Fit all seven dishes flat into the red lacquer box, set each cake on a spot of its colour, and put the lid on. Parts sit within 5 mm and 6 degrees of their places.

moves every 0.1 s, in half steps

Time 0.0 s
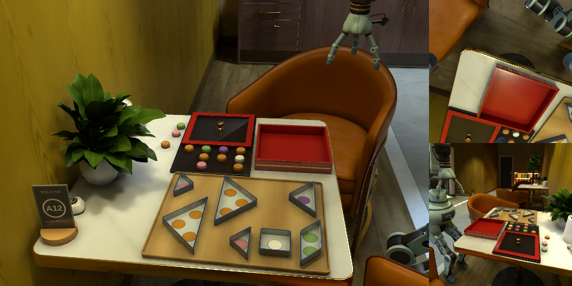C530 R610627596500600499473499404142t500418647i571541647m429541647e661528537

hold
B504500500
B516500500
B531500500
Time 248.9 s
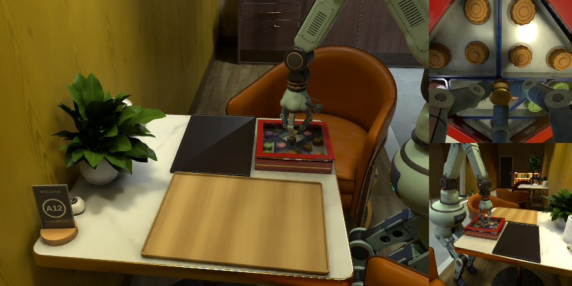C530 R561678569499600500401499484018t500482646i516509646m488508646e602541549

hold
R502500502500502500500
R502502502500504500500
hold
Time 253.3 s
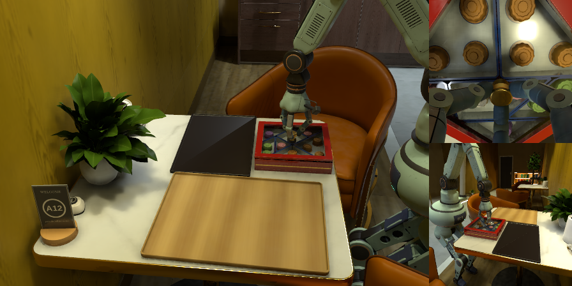C530 R561680570500600499401500489018t500482646i516510646m488508645e601542550

R500500502
hold
R498498500
hold
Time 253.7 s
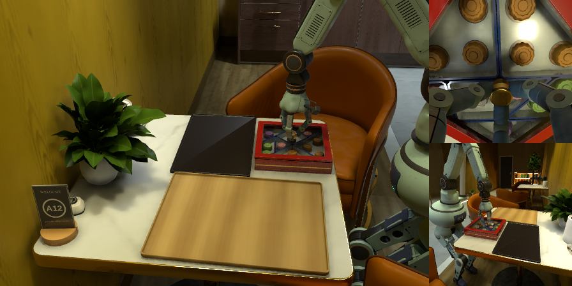C530 R561680570500600500401500489018t500482646i516510646m488508645e601543550

hold
hold
hold
hold
R502500498
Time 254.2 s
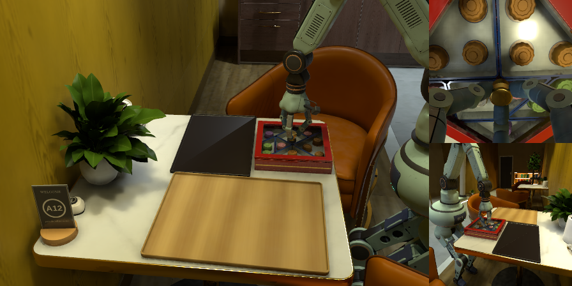C530 R561680570500600500401499489018t500482646i516510646m488508645e601543550

hold
R500500498
R500500498
R500502498
R500504498
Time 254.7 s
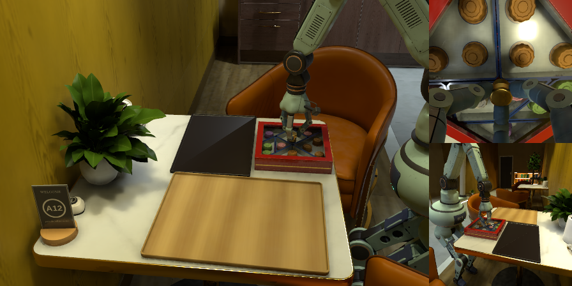C530 R561681570499600500401499489018t500482646i516510646m488508645e600543550

R500504498
R502506498
R502508500
R500508500
R500510500
R502512500
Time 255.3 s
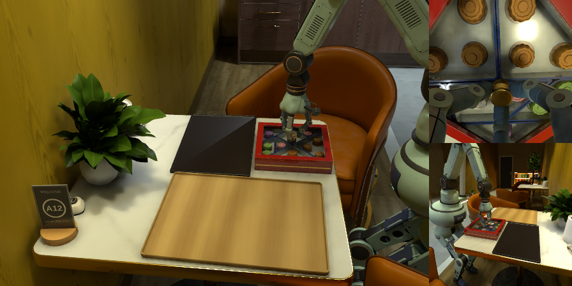C530 R561681570499600500401499489018t500482646i516510646m488508645e600543550

R502512498
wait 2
R500514498
hold
R502516500
hold
R502518500
R502520500
hold
R500522498
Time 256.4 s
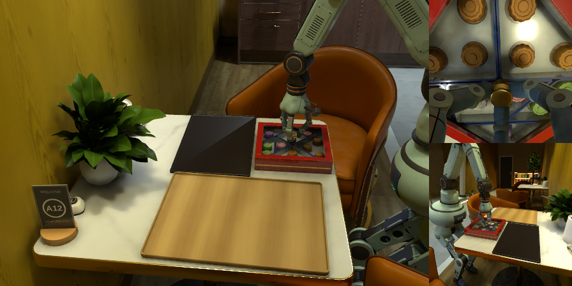C530 R561681570499600500401499489018t500482645i516510646m488508645e600543551

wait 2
R500520498
R502516498
R502512498
R500508498
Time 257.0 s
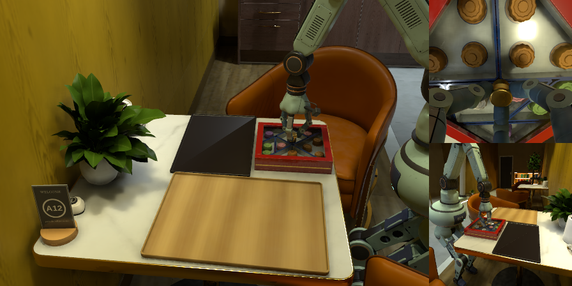C530 R561681570499600500401499489018t500482646i516510646m488508645e600543550

R500504498
R500502498
R500500498
R500498498
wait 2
R500500498t500512495i485491492m514491492
Rt500499500i499500500m501500500
Rt500498500i502501500m498501500
Rt500496500i503502500m497502500
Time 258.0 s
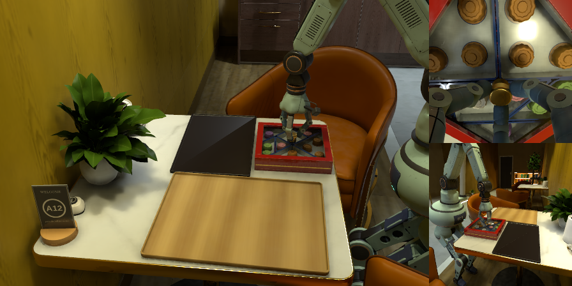C530 R561681570499600500401499489022t500480646i517510646m486509646e600543550

Rt500490500i509505500m489506500
Rt500485500i513507500m483509500
Rt500490500i510505500m487507500
hold
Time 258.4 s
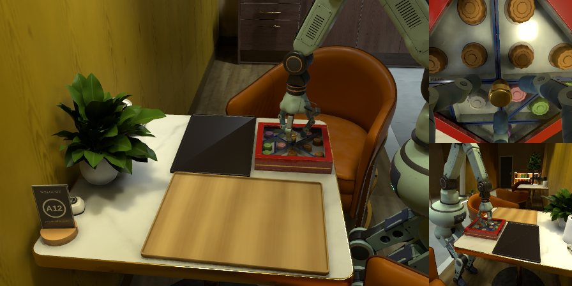C530 R561681570499600500401499489050t500466646i528516646m472517646e600543550

Rt500499500
hold
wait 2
R500492500t500487500i511506500m489506500
R502484500t500475500i521512500m479512500
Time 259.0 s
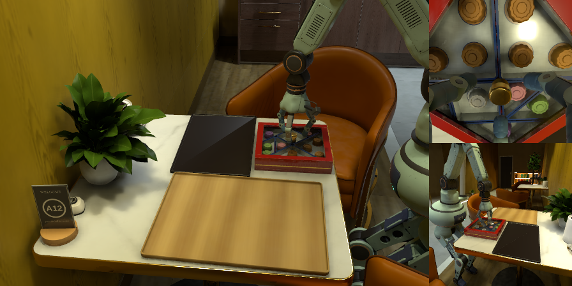C530 R561680570499600500401499489059t500462647i532518646m468519646e601542550

R502474500t500468500i529517500m471516500
R502468500t500465500i528517501m472516501
R500456500
R503446494t500491500i512507499m488507499
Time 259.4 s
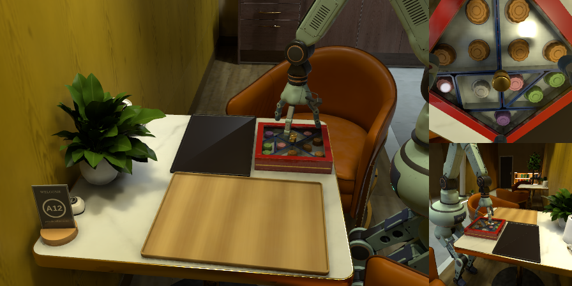C530 R561671570499600500401499489142t500419647i567539648m433539647e606539548

R509440485t500497499
R517436474t500498499
R525432462t500499500
R531434453
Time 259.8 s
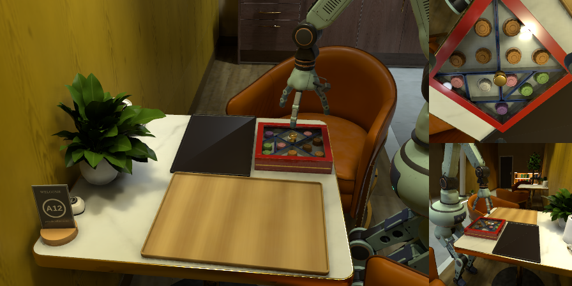C530 R566657563499600500401499489142t500417647i571541647m429541646e618531541

R533436449t500501500
R535436449
R532446457
R527454464
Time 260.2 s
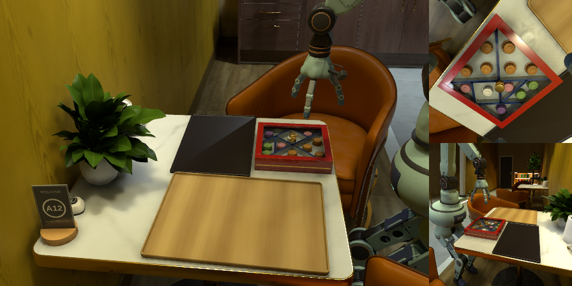C530 R573644553499600500401499489142t500418647i571541647m429541646e635525533

R519466475
R511476482
hold
R500498498
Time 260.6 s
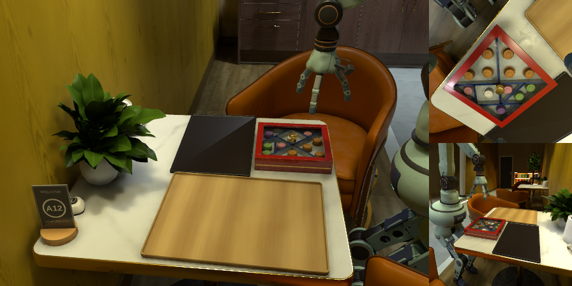C530 R575640550499600500401499489142t500418647i571541647m429541646e642524531

hold
hold
hold
hold
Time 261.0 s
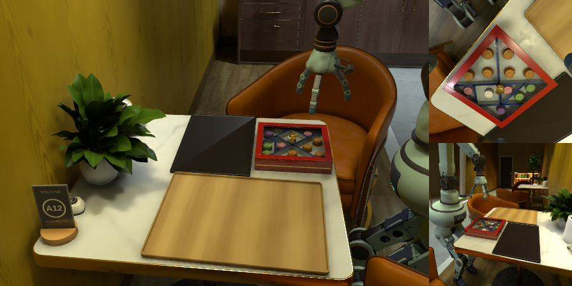C530 R575640550499600500401499489142t500418647i571541647m429541646e642524531

hold
hold
hold
hold
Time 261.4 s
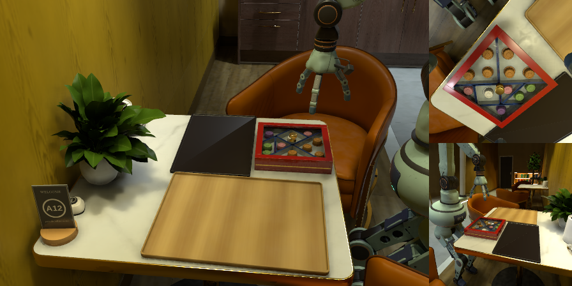C530 R575640550499600500401499489142t500418647i571541647m429541646e642524531

done
